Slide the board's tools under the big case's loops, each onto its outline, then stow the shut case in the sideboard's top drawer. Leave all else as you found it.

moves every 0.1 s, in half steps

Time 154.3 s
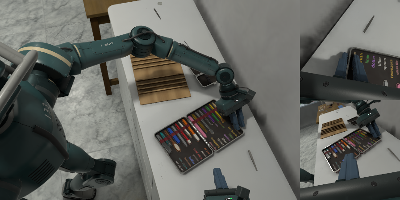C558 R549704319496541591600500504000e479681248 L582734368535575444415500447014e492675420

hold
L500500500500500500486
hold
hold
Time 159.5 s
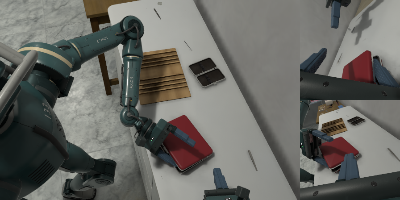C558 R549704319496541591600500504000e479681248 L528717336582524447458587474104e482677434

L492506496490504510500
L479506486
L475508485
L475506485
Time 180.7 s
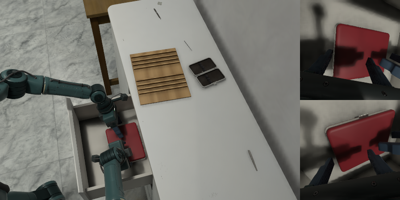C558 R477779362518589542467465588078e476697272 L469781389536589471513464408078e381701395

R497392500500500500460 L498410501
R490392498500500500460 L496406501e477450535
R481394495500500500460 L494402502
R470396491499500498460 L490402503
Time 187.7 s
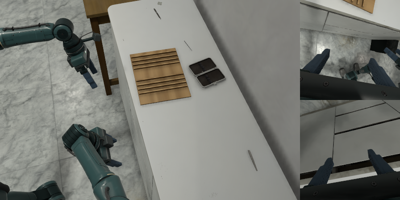C558 R471740346546588512476500597080e482668279 L449718410536589471513465407090e355672411

hold
hold
hold
hold
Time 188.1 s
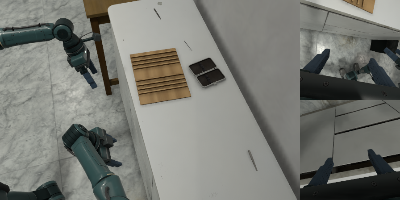C558 R471740346546588512476500597080e481668279 L449718410536589471513465407090e355672411

hold
hold
hold
hold
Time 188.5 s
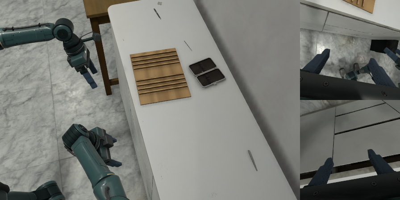C558 R471740346546588512476500597080e481668279 L449718410536589471513465407090e355672411

done
